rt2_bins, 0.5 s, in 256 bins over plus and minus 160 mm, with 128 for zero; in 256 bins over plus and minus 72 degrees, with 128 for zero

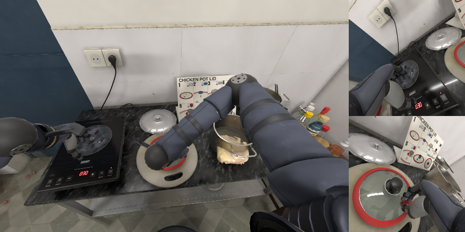R 413 -118 51, 4 -4 -100, 64 -77 5, 5, tips 15 36 124, 25 55 126, 6 56 125, -10 43 55, -22 42 51. L 477 199 183, 0 0 -100, -100 9 0, 60, tips 15 -9 125, 21 -84 126, 4 -85 125, -12 -85 122, -27 -87 109. Base. Head -18 43. Camera 128 -25 578, 70 -23 -68, -31 -95 0

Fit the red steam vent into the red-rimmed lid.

0 128 128 134 128 128 128 255 128 128 128 128 128 128 128 128 128 128 128 128 128 128 128 128 128 128 128 128 128 95 128 128 128 128 128 128 128 128 128 128 128 128 128 128 128 128 128 128 128 128
